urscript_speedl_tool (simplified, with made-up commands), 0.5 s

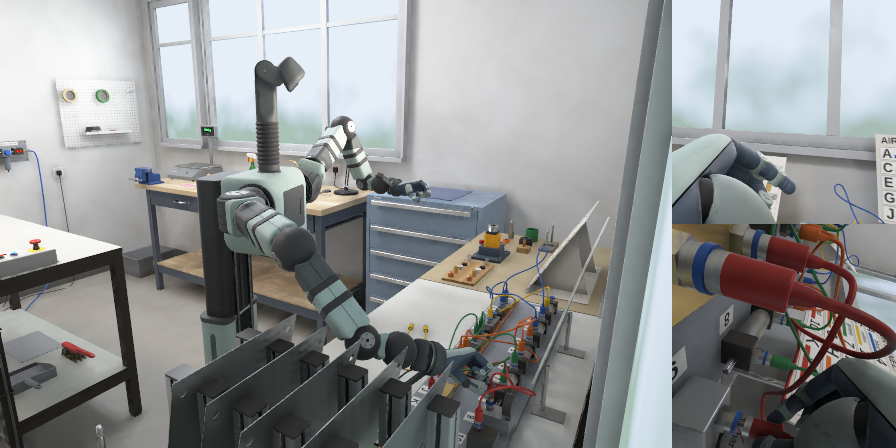R 296 544 806, 71 55 -43, 61 -19 77, 3, tips 12 27 105, 13 49 106, 5 37 61, -8 33 55. L 299 313 1583, 29 41 -86, -89 45 -9, 16, tips 13 -19 104, 13 -59 105, 6 -37 62, -8 -34 55. Base. Camera 632, 0 25 97, 100 1 0

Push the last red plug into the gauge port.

right: speedl(in_tool([0.000, 0.000, 0.000, 0.00, 0.00, 0.00]), a=5)
right: rq_move(255)
right: set_thumb([0.000, 0.006, 0.000])
right: set_index([-0.001, -0.003, 0.001])
right: set_middle([0.000, 0.000, -0.007])
right: set_ring([0.000, 0.000, -0.006])
left: speedl(in_tool([0.000, 0.000, 0.000, 0.00, 0.00, 0.00]), a=5)
left: rq_move(202)
left: set_thumb([0.000, 0.000, 0.000])
left: set_index([0.000, 0.000, 0.000])
left: set_middle([0.000, 0.000, 0.000])
left: set_ring([0.000, 0.000, 0.000])
set_base([0.000, 0.000, 0.000])
